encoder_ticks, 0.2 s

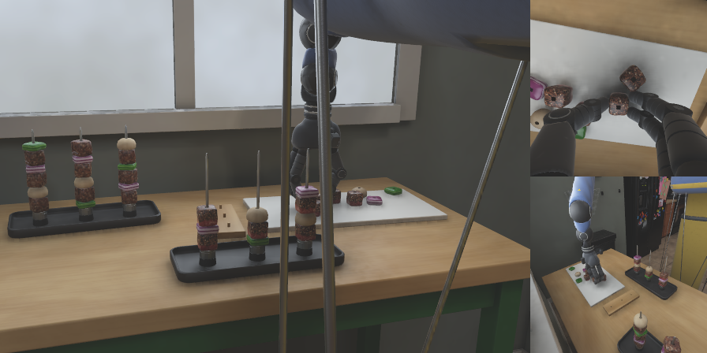R joints 83 27 -124 74 -52 3 53, 840 -242 41, 0 0 -100, 4 100 0, 29, tips 0 -26 177, 15 25 178, -15 25 179. Torso joints 944. Camera -246 346 414, 89 -38 -26, -39 -92 2
2989,2355,636,2894,1455,2080,2650,29,0,-26,177,15,25,178,-15,25,179,944

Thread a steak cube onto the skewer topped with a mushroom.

2989,2355,636,2893,1454,2081,2650,12,0,-18,174,15,19,177,-15,19,176,944
